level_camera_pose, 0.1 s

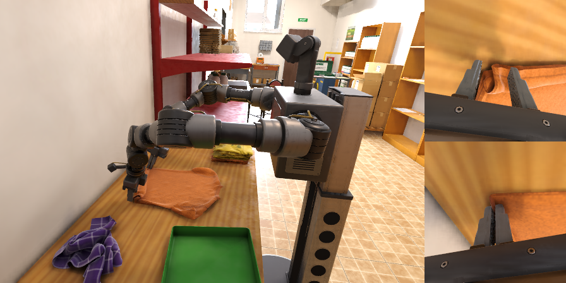R -292 594 1159, -36 92 -16, 93 34 -15, 4. L -296 576 875, -22 95 24, 11 -22 97, 40. Base. Camera 1414, 2 36 93, 100 -4 0
R427648540464592484593534485004 L426644469478595524511478597040 B500500500

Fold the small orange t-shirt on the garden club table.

R427649540464592484593534485000 L425647470479595524511478597040
